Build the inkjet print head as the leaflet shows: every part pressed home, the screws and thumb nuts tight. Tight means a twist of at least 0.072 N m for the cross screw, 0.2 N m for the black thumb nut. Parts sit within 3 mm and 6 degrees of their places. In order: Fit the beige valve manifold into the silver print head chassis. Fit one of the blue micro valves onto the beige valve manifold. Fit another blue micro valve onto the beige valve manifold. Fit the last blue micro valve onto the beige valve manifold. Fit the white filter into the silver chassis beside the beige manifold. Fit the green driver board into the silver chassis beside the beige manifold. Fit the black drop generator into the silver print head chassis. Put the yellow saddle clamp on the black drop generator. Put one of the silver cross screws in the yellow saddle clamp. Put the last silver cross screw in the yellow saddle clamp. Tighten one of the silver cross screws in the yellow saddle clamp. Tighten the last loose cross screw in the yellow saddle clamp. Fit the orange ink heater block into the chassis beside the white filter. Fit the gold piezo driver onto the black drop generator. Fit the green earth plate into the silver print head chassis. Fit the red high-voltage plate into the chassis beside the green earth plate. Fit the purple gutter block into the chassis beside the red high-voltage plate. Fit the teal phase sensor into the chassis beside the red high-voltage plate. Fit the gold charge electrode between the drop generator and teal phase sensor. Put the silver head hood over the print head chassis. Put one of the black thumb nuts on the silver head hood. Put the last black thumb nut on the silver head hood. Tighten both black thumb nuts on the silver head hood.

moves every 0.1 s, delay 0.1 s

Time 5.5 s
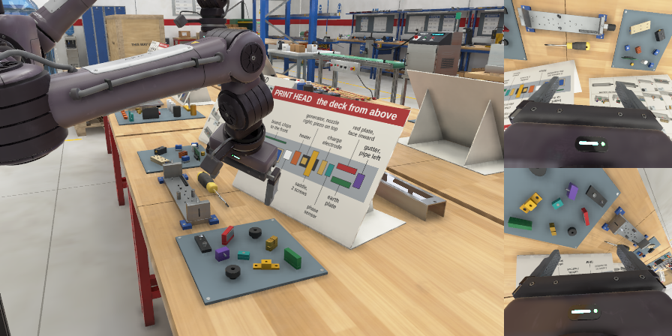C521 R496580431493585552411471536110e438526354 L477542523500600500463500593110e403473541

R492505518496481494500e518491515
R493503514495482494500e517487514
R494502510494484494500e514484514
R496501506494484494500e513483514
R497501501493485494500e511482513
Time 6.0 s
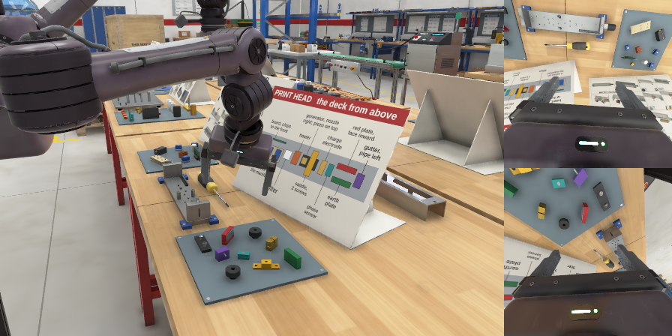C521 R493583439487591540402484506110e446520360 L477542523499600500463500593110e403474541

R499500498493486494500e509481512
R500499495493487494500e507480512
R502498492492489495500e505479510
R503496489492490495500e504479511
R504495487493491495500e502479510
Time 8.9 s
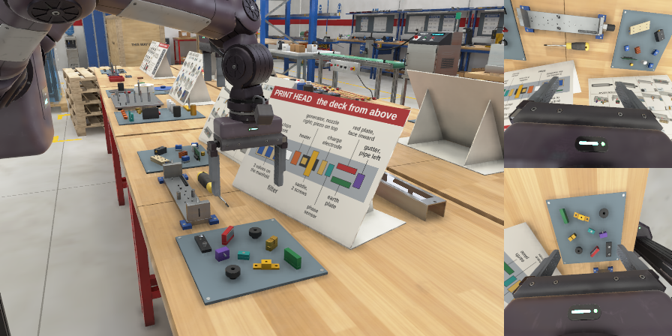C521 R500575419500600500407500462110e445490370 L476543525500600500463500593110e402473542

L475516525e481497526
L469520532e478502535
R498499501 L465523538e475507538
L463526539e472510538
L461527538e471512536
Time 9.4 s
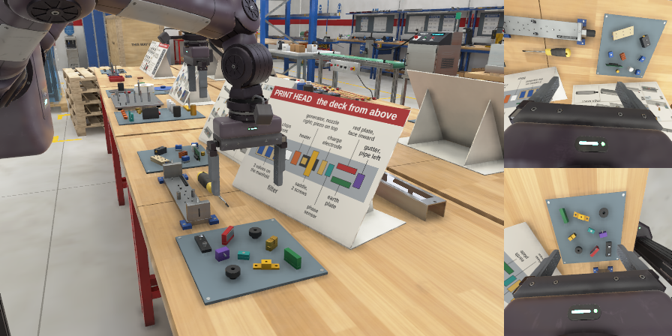C521 R500575419500600500407500462110e445490370 L461554541500600500463500593110e389472559

L461526538e471517535
L463525538
L465525538
L469524535
L474520528
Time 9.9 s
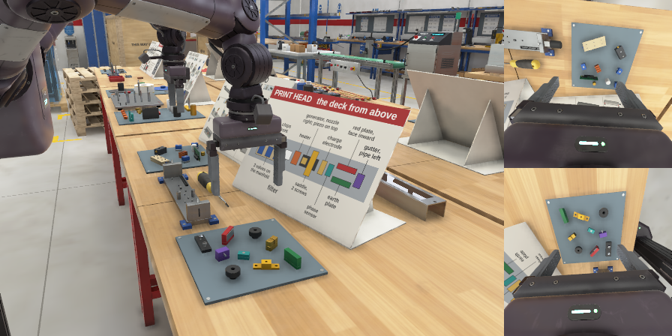C521 R500575419500600500407500462110e445490370 L441568562500600500463500593110e371481577

L480514520e485508509
L486508512
L491504507
L494503504
L497502503
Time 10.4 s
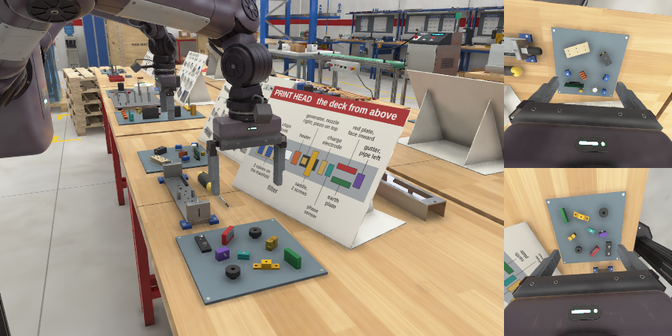C521 R500575419500600500407500462110e445490370 L433575570500600500463500593110e362486583

hold
hold
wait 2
L498499499
L497499499
hold
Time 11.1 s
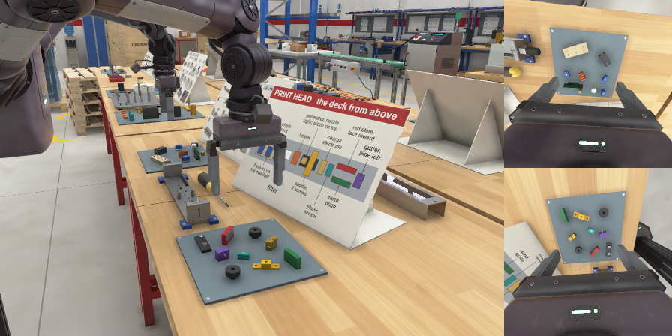C521 R500575419500600500407500462110e445490370 L433575571499600500463500593110e362487583

hold
L499499500
hold
L499500499500500500460
L498504497500504500460
L497509494500511500460
L495515490500522500500
L493519487500532500500e504511505
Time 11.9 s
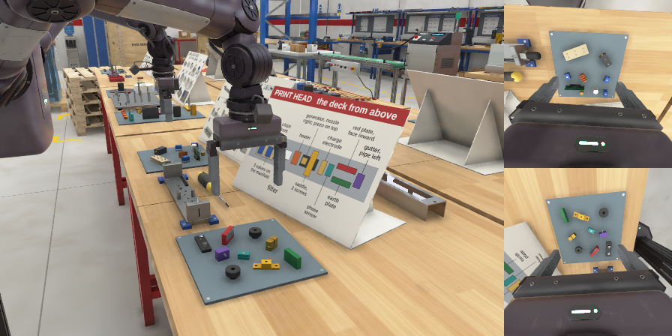C521 R500575419500600500407500462110e445490370 L432577569499600500470500595110e362487584

L492523484500541499460e505518507
L492526482500545500460e507517507
L492528482500545500467e510517506
L493529484499542500500e511519505
L494527489499533500500e509517504
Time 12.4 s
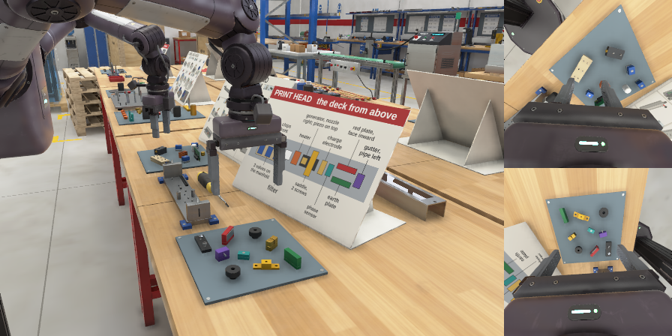C521 R500575419500600500407500462110e445490370 L429590561499600500544500590044e365495587

L496524493500523500500e509514503
L497517496500512499500e507509501
L498511499500505499500e503509502
L499506500e502509502
L499504500e503507501
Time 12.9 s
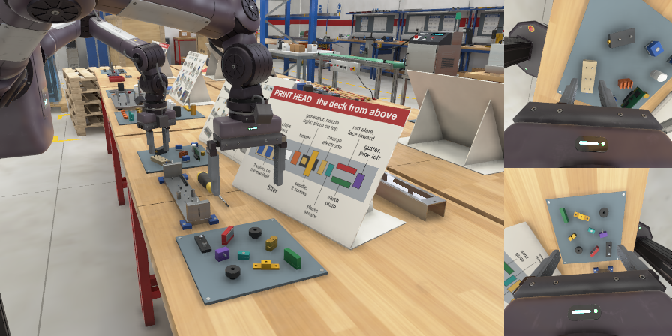C521 R500575419500600500407500462110e445490370 L427602557500600500574500567040e367502589

Le503504500
hold
hold
hold
L498500500
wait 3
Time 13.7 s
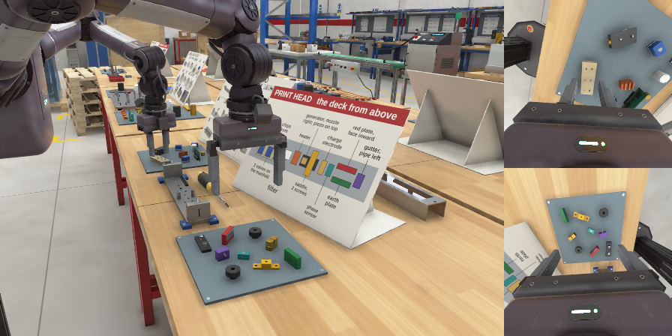C521 R500575419500600500407500462110e445491370 L427603558500600500574500567040e367504589

L499503500
L499506500
L498510500
L498511500e504508501
L499508500e504509501
L499505500e503509501
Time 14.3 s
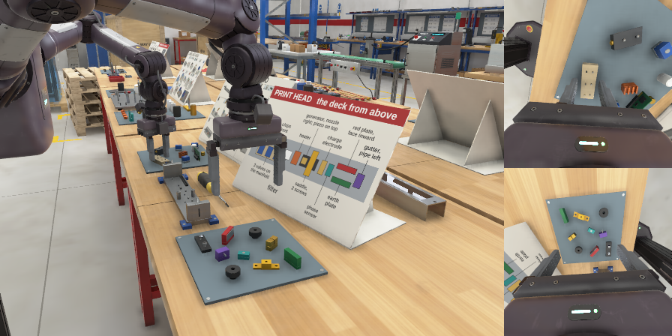C521 R500575419500600500407500462110e445491370 L427607558500600500574500567040e368507590

L499502500500500500500
hold
hold
L499500499500500500460
hold
hold
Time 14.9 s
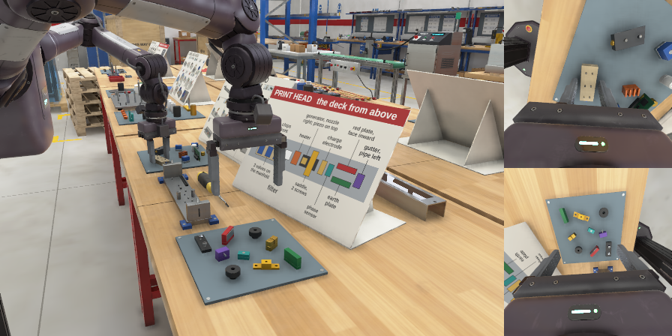C521 R500575419500600500407500462110e445490370 L427609558500600500574500567040e368509590

hold
L499499500
hold
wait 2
L499492499
L500485496500501500500
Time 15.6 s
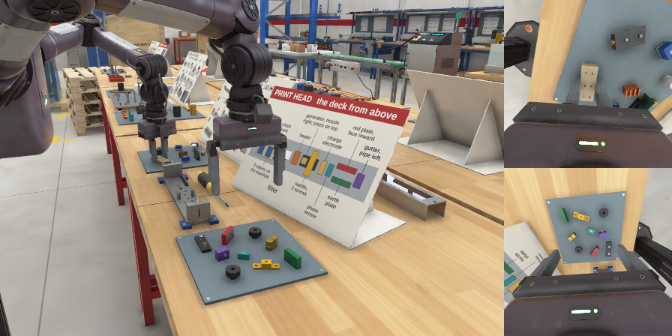C521 R500575419500600500407500462110e445490370 L427609558499600500574500567027e369509590

L504478486500503500500
L509473474500506500500
L514472462500508500500
L518474454500509500500e538481480
L520479449500510500500e542480475
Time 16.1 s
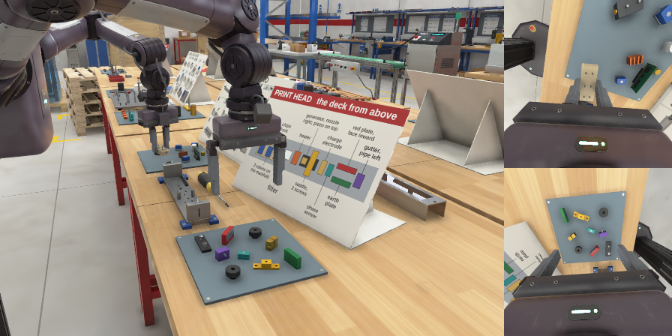C521 R500575419500600500407500462110e445490370 L432596544500600500580500559027e375503587

L521484447500510500500
L521491447500510500500
L520499449499510500500
L516511458499509500500
L512521469499508500500e529509475
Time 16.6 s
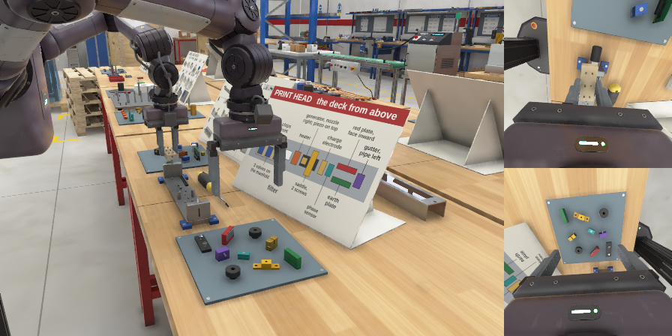C521 R500575419500600500407500462110e445490370 L444591516499600500590501543027e398497571

L507525484e519511484
L502524496500501499500
L499518501
L498512502
L499507501
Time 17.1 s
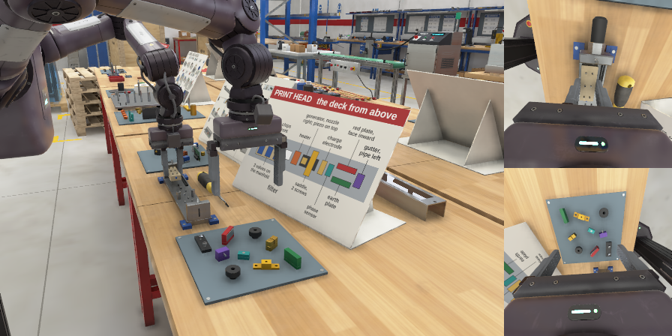C521 R500575419500600500407500462110e445490370 L447603510499600500593501538027e407502564

L499503500
L499501500
hold
hold
hold
hold
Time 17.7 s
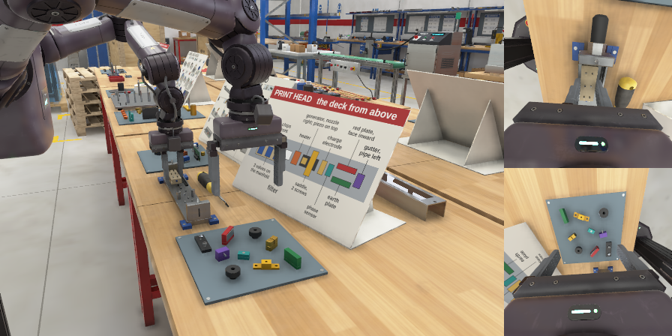C521 R500575419500600500407500462110e445491370 L447605510499600500593501538027e408504564

hold
L498499501
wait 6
L499501501
L500502500
L500503500
L499503500
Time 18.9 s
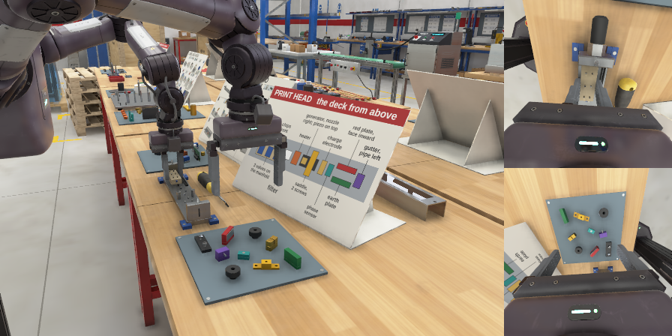C521 R500575419500600500407500462110e445491370 L448605510499600500592501538027e408504564

L498503500
L498502501
L499503501
L499503501
L498503501
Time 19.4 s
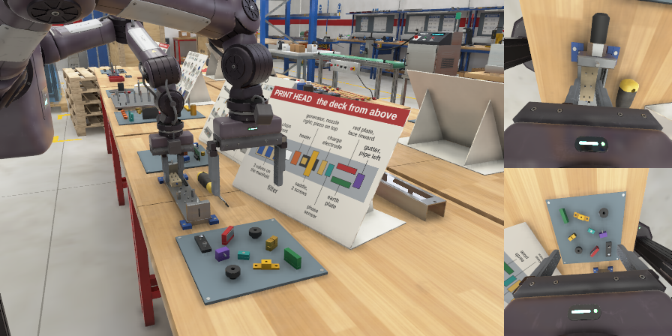C521 R500575419500600500407500462110e445490370 L448607510499600500593501538027e409505564

L498504501
L498503501
L498501501
L498500501
hold
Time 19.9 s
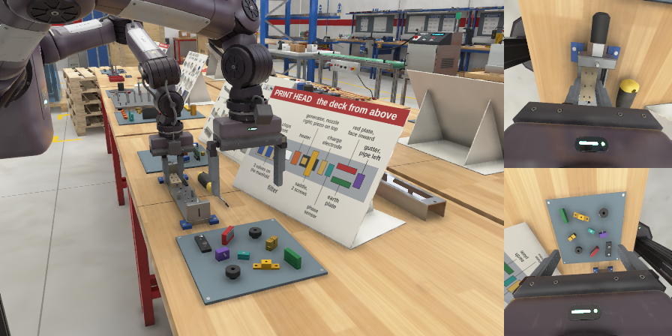C521 R500575419500600500407500462110e445491370 L448607510500600500592500538027e408506564

hold
L498500501500500500514
L498500501500500501509
hold
hold
L500501502500500499500
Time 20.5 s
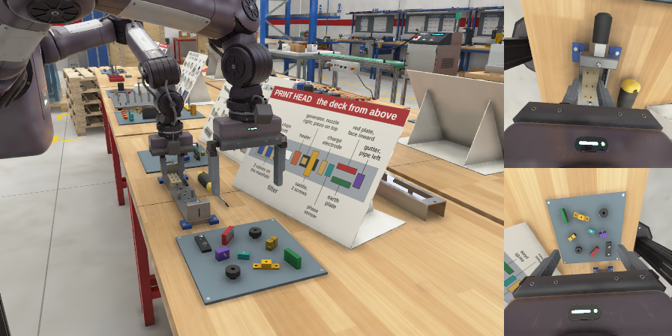C521 R500575419500600500407500462110e445490370 L446607509498600500593501538039e409506564

hold
L501501501
hold
hold
hold
L500494501
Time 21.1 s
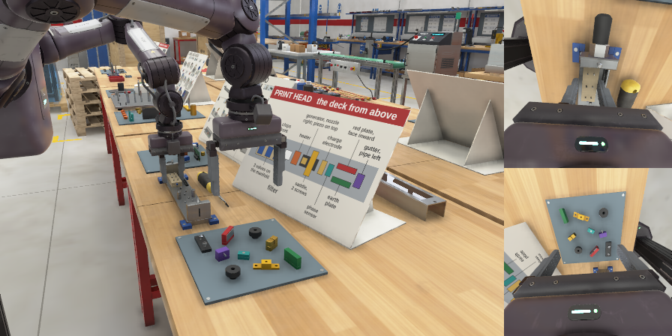C521 R500575419500600500407500462110e445490371 L447607510499600500593501538035e408506564

L500485502500500500503
L499473507500499500503
L498466515500496500503e485481509
L498469532500492500503e477483517
L497477549500490500497e470491525
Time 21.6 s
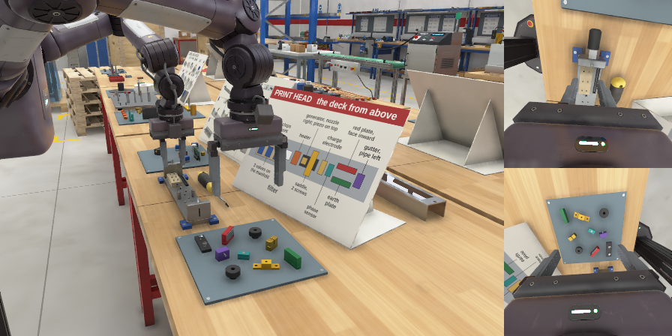C521 R500575419500600500407500462110e445491370 L448595515500600500591500542039e404500566

L498490560500489500500e468498527
L499500563500488500500e471503523
L500509560500489500500
L501514554500490500500
L500517542501491500500
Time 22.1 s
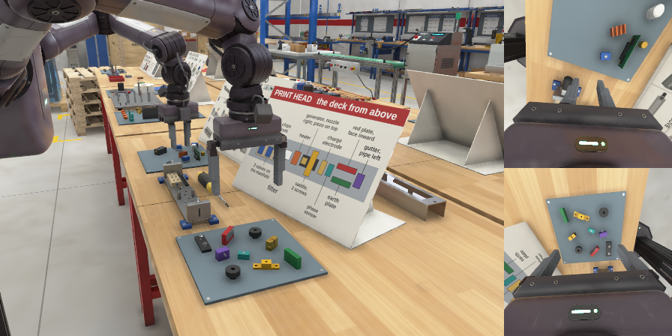C521 R500575419500600500407500462110e445490370 L447594547499600500580501560034e387499580

L499517529501493499500
L499514516501496499500
L500510508500498500500
L500506503500499500500
L499504501
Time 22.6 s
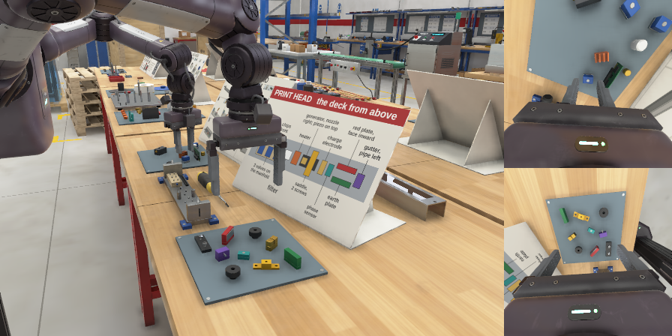C521 R500575419500600500407500462110e445490370 L448602558499600500574501567034e384504584

hold
hold
L499500500
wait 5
L499499499
hold
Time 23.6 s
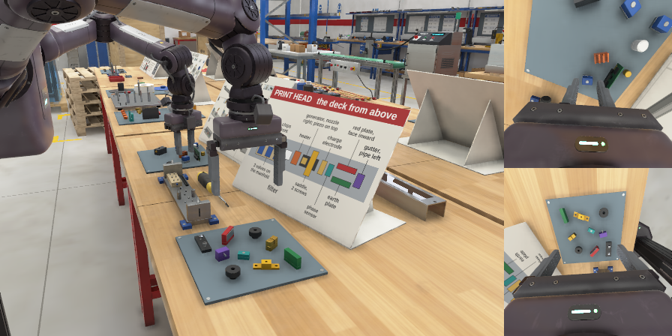C521 R500575419500600500407500462110e445490370 L448603559500600500574500567034e384505584

hold
hold
L499503499
L499507499
L499511500e507503497
L499513500
